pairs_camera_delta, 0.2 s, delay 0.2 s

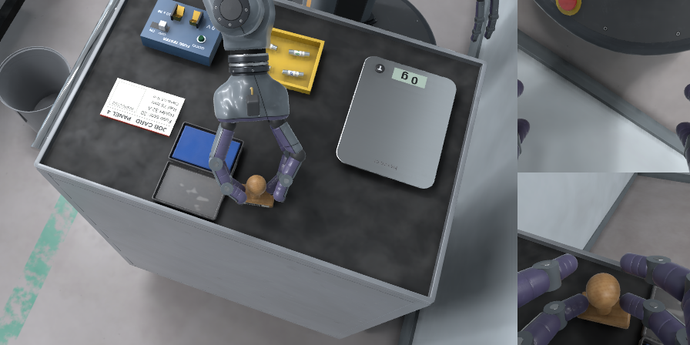R -4 27 849, 5 97 23, -100 7 -6, 40, tips 22 -34 175, 22 25 174, -22 25 174, -22 -26 174. L 651 -490 1686, 0 43 90, -24 -88 42, 151, tips 22 87 176, 22 -87 176, -22 -87 176, -22 87 176. Camera 1821, 3 -35 -94

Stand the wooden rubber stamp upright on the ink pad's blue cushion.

R: position x=+0 y=+0 z=+0 grip=-8 thumb thumb_x=+0 thumb_y=+7 thumb_z=+1 index index_x=+0 index_y=-3 index_z=+2 middle middle_x=+0 middle_y=-3 middle_z=+2 ring ring_x=+0 ring_y=+4 ring_z=+2 | L: position x=+0 y=+0 z=+0
